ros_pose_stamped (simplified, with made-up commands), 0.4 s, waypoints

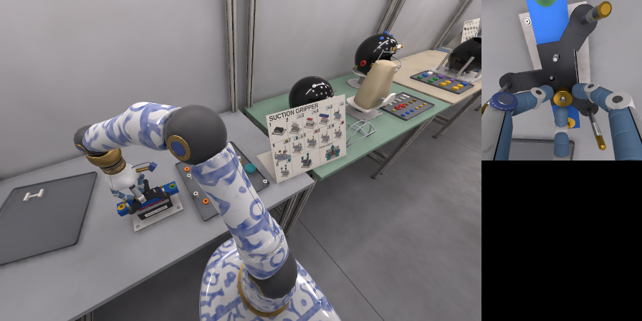R 480 254 119, 0 0 -100, -78 63 0, 27, tips 0 -21 146, 21 11 147, -18 10 146. Base. Head -30 47. Camera 9 111 657, 59 -34 -73, -50 -87 0
pose: {position: {x: 0.4800, y: 0.2537, z: 0.1193}, orientation: {x: 0.430, y: -0.903, z: 0.000, w: 0.000}}
gripper: {position: 0.0272}
thumb: {thumb_x: 0.0000, thumb_y: -0.0207, thumb_z: 0.1463}
index: {index_x: 0.0209, index_y: 0.0113, index_z: 0.1469}
middle: {middle_x: -0.0179, middle_y: 0.0097, middle_z: 0.1464}
base: {forward: 0.0000, left: 0.0000, turn_left: 0.000}
head: {pan: -0.524, tilt: 0.819}

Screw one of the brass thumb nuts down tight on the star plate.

pose: {position: {x: 0.4799, y: 0.2541, z: 0.1189}, orientation: {x: 0.676, y: -0.737, z: 0.000, w: 0.001}}
gripper: {position: 0.0188}
thumb: {thumb_x: 0.0000, thumb_y: -0.0164, thumb_z: 0.1464}
index: {index_x: 0.0156, index_y: 0.0091, index_z: 0.1465}
middle: {middle_x: -0.0154, middle_y: 0.0084, middle_z: 0.1464}
